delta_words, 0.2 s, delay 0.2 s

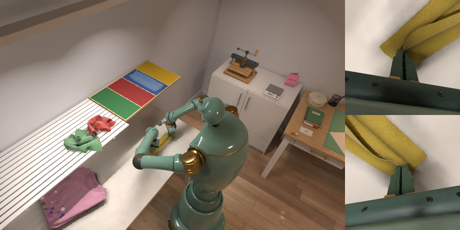R 91 1491 1277, -1 100 2, -32 -2 95, 2. L -44 1489 1103, -1 100 0, 100 1 1, 3. Base. Camera 2302, 5 70 71, 100 -8 0

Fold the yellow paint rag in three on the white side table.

R left 2 down 4 away 1 cw 3 open 1 L left 3 down 4 away 1 ccw 3 close 1 B500500500
